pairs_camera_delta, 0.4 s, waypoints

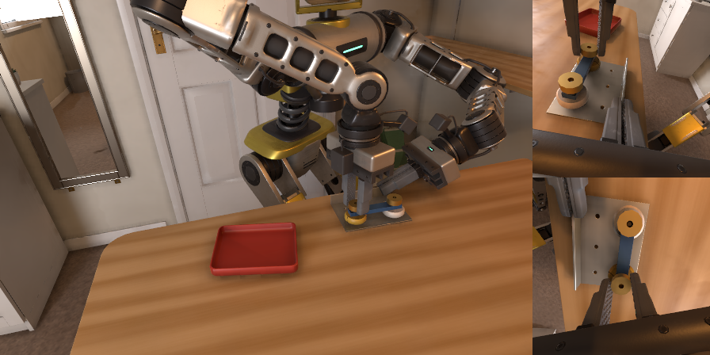R 159 44 618, 9 86 51, 48 41 -78, 25. L 236 18 691, -84 52 15, -15 -49 86, 3. Base. Camera 1189, -9 -86 -51

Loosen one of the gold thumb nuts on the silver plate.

R: position x=+0 y=+0 z=+0 rotation rx=-4.7 ry=-44.0 rz=-25.9 grip=-4 | L: position x=+0 y=+0 z=+0 rotation rx=+0.0 ry=+0.1 rz=+0.0 grip=-2 | base forward=+0 left=+0 turn_left=+0.0
